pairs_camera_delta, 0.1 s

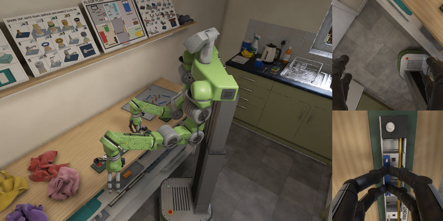R -231 157 1674, -6 80 60, 79 41 -46, 0, tips 18 -6 145, 18 7 146, -18 7 146, -18 -8 146. L -244 328 1077, -5 80 60, -4 -60 80, 126, tips 18 74 147, 18 -74 147, -18 -74 147, -18 74 147. Base. Camera 2068, 5 -80 -60

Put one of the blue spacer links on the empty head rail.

R: position x=+0 y=+0 z=+0 grip=+15 thumb thumb_x=+0 thumb_y=-12 thumb_z=+1 index index_x=+0 index_y=+10 index_z=+1 middle middle_x=+0 middle_y=+10 middle_z=+1 ring ring_x=+0 ring_y=-9 ring_z=+0 | L: position x=+0 y=+0 z=+0 | base forward=+0 left=+0 turn_left=+0.0
